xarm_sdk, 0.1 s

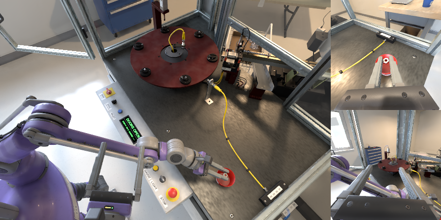R 338 -159 430, 59 80 -7, 79 -59 -14, 80. L 618 -322 84, 56 -64 -52, -76 -66 0, 18. Camera 353 -355 849, 26 47 -84, 83 -55 -4
right.set_servo_cartesian([337.6, -158.8, 429.8, -116.6, -81.0, -10.1])
right.set_gripper_position(850)
left.set_servo_cartesian([618.2, -322.2, 83.6, -179.7, -58.7, -49.3])
left.set_gripper_position(194)

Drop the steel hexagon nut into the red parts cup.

right.set_servo_cartesian([337.3, -158.6, 430.0, -116.5, -81.0, -10.1])
left.set_servo_cartesian([625.7, -330.7, 66.6, -179.7, -58.8, -49.2])
left.set_gripper_position(0)
